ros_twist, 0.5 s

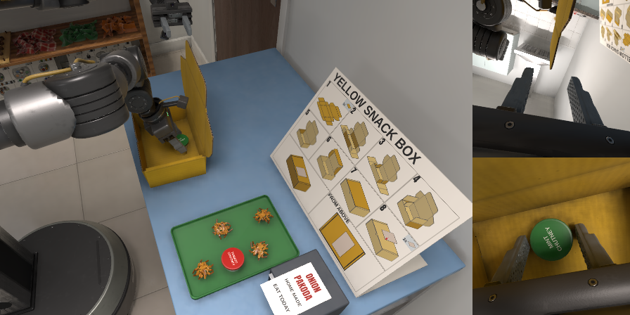R 585 2 827, 37 0 -93, 0 -100 0, 60. L 651 175 1061, 1 -100 0, 100 1 -9, 45. Base. Camera 543 -665 1528, 20 61 -77, 95 -31 0

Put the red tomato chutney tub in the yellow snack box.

right_twist: {linear: {x: -0.012, y: -0.090, z: 0.135}, angular: {x: 0.01, y: 0.01, z: 0.00}}
right_gripper: {position: 0.060}
left_twist: {linear: {x: 0.000, y: 0.000, z: 0.000}, angular: {x: 0.00, y: 0.00, z: 0.00}}
left_gripper: {position: 0.045}
cmd_vel: {linear: {x: 0.000, y: 0.000}, angular: {z: 0.000}}
